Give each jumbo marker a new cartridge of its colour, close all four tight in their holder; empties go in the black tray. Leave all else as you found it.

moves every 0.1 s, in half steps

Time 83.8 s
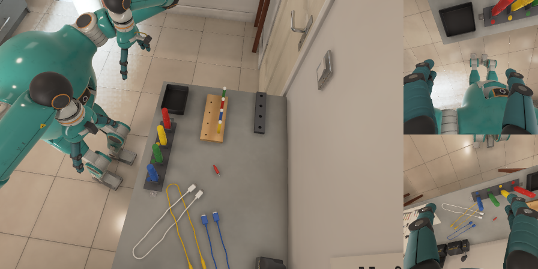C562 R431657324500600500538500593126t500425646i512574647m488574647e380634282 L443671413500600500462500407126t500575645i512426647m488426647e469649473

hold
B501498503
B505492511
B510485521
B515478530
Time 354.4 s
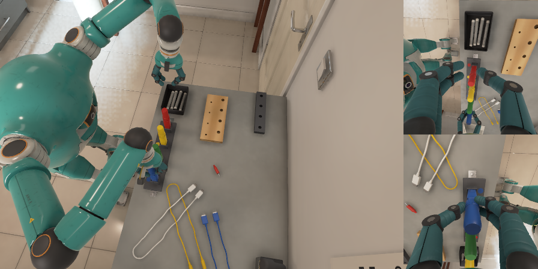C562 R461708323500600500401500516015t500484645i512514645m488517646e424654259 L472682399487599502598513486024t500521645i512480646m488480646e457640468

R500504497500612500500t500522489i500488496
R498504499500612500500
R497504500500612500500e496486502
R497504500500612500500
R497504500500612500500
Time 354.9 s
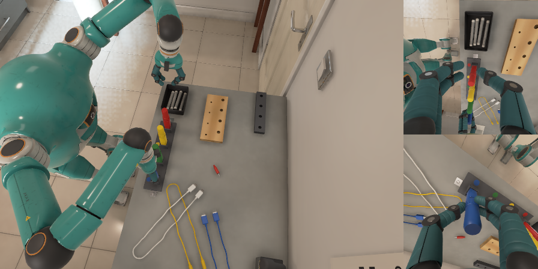C562 R461709323500600500455500589015t500484645i512514645m488517645e423651259 L472682399487599502598513486024t500521645i512480646m488480646e457640468

R499504502500610500500
R500504500500610500500e496488502
R499504502500612500500
R499504502500612500500
R499504502500612500500e496486502
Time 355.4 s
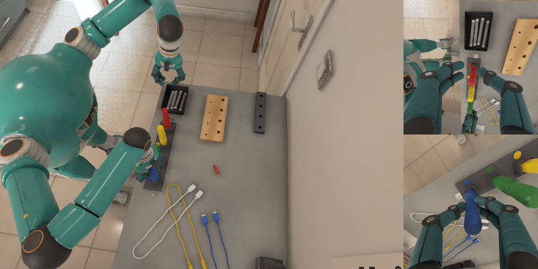C562 R460709324500600500553500585015t500484645i512514645m488517645e422648259 L472682400487599502598513486024t500521645i512480646m488480646e457640468

R499504502500612500500
R500504503500612500500
R502504501500612500500
R502504501500610500500e497488503
R502504501500610500500
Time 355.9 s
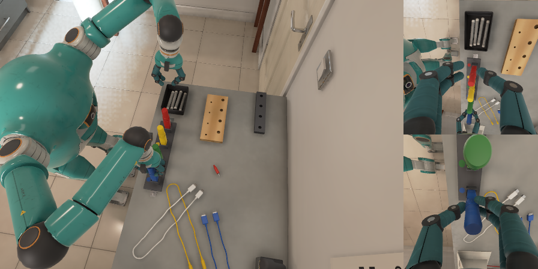C562 R460709324500600500599500486015t500484645i512514645m488517645e422645260 L472682399487599502598513486024t500521645i512480646m488480646e457640468

R502504501500612500500
R502504501500612500500e499488504
R502502501500612500500
R503504500500612500500
R503504500500612500500e498488506
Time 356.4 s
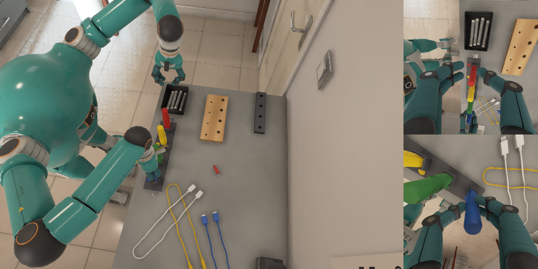C562 R461709324500600500538500407015t500484645i512514646m488517645e422643261 L472682399487599502598513486024t500521645i512480646m488480646e457640468

R503504500500602500500
R503502500500564500500
R500502500502524501500
hold
R500502500500502500500
